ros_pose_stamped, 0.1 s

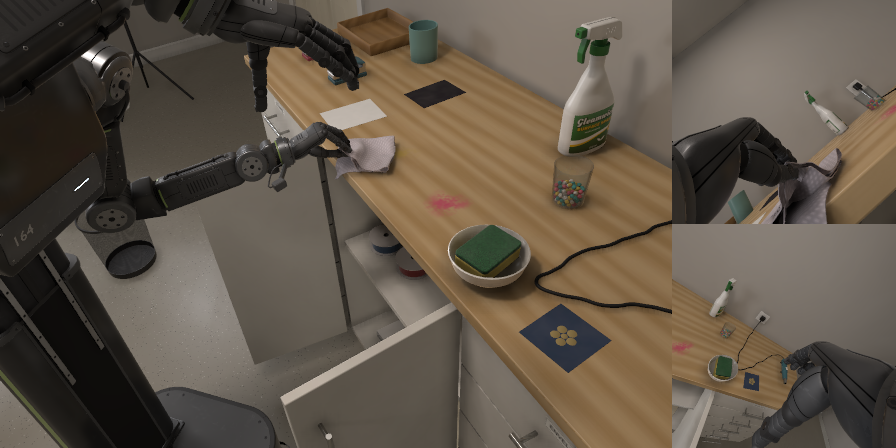R 521 62 1303, 16 8 -98, 89 43 17, 81, tips 13 -10 103, 18 89 104, 3 90 105, -11 90 102, -24 88 86. L 366 496 932, 68 49 -55, -45 -32 -83, 0, tips 13 -30 106, 19 -41 105, 3 -41 106, -10 -38 102, -23 -40 91. Camera 773 -417 1562, -35 69 -64, 93 35 -13
right_pose: {position: {x: 0.5212, y: 0.0623, z: 1.3025}, orientation: {x: 0.530, y: 0.844, z: 0.074, w: 0.046}}
right_gripper: {position: 0.0806}
right_thumb: {thumb_x: 0.0126, thumb_y: -0.0105, thumb_z: 0.1033}
right_index: {index_x: 0.0177, index_y: 0.0891, index_z: 0.1042}
right_middle: {middle_x: 0.0033, middle_y: 0.0897, middle_z: 0.1053}
right_ring: {ring_x: -0.0105, ring_y: 0.0900, ring_z: 0.1022}
right_little: {little_x: -0.0237, little_y: 0.0879, little_z: 0.0857}
left_pose: {position: {x: 0.3661, y: 0.4955, z: 0.9318}, orientation: {x: -0.784, y: 0.404, z: -0.214, w: 0.420}}
left_gripper: {position: 0.0000}
left_thumb: {thumb_x: 0.0131, thumb_y: -0.0303, thumb_z: 0.1058}
left_index: {index_x: 0.0187, index_y: -0.0414, index_z: 0.1053}
left_middle: {middle_x: 0.0032, middle_y: -0.0414, middle_z: 0.1065}
left_ring: {ring_x: -0.0105, ring_y: -0.0381, ring_z: 0.1017}
left_little: {little_x: -0.0234, little_y: -0.0397, little_z: 0.0913}

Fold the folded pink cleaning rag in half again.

right_pose: {position: {x: 0.5211, y: 0.0624, z: 1.3027}, orientation: {x: 0.529, y: 0.844, z: 0.074, w: 0.047}}
right_thumb: {thumb_x: 0.0125, thumb_y: -0.0103, thumb_z: 0.1033}
right_index: {index_x: 0.0178, index_y: 0.0890, index_z: 0.1043}
right_middle: {middle_x: 0.0033, middle_y: 0.0896, middle_z: 0.1053}
right_ring: {ring_x: -0.0106, ring_y: 0.0899, ring_z: 0.1022}
right_little: {little_x: -0.0237, little_y: 0.0878, little_z: 0.0858}
left_pose: {position: {x: 0.3552, y: 0.4898, z: 0.9103}, orientation: {x: -0.778, y: 0.401, z: -0.221, w: 0.430}}
left_gripper: {position: 0.0003}
left_thumb: {thumb_x: 0.0137, thumb_y: -0.0469, thumb_z: 0.1003}
left_index: {index_x: 0.0171, index_y: -0.0333, index_z: 0.1025}
left_middle: {middle_x: 0.0037, middle_y: -0.0366, middle_z: 0.1038}
left_ring: {ring_x: -0.0104, ring_y: -0.0388, ring_z: 0.1021}
left_little: {little_x: -0.0233, little_y: -0.0405, little_z: 0.0913}
